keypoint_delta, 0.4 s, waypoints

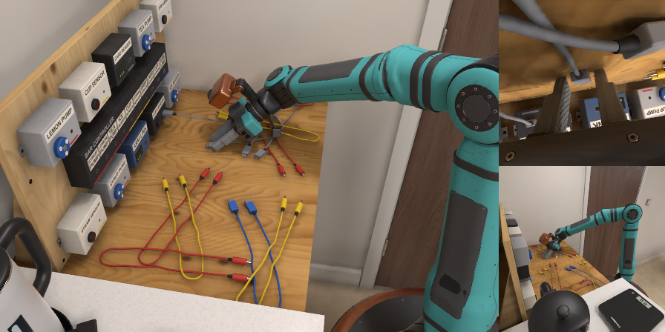R -90 722 951, -78 60 -18, 23 0 -97, 27. Camera 738, -1 65 76, 100 1 0

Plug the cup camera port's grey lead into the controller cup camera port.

R500499499506501475494501528
